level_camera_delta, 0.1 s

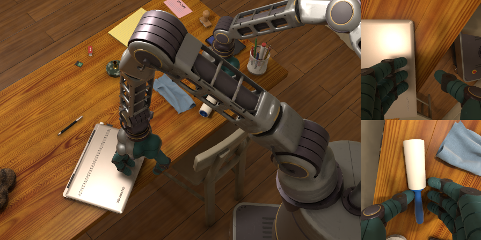R 177 1648 1212, -2 100 1, -87 -3 50, 34, tips 0 -32 232, 37 29 235, 0 30 234, -37 30 234. L -101 1633 849, 4 100 -1, 95 -4 -31, 69, tips 0 50 232, 37 -47 235, 0 -47 235, -37 -47 235. Camera 1679, 2 84 54, 100 -2 0

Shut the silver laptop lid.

R500500500500500500501t500499500i500500500m500500501r500500500 L501507500499500497506t500500500i500494501m500494501r500497501
